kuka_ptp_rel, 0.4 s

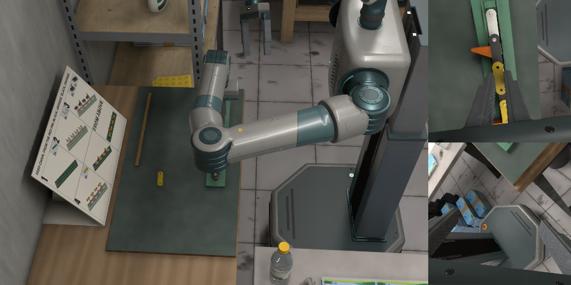R joints 46 83 -55 136 -65 59 -172, 359 -246 105, -8 68 -73, 51 -60 -61, 128. L joints 90 23 -94 118 88 -86 5, 482 40 72, 0 0 -100, -100 1 0, 15. Torso joints 692. Base. Camera 399 1239 1496, 5 -61 -79, -100 -5 -3

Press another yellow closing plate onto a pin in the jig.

R: PTP_REL {A1 0.02, A2 -0.03, A3 0.01, A4 0.01, A5 -0.03, A6 0.02, A7 0.06}
L: PTP_REL {A1 -0.34, A2 0.01, A3 -0.23, A4 -0.12, A5 -0.44, A6 0.18, A7 -0.11}
L: GRIP(0.0)
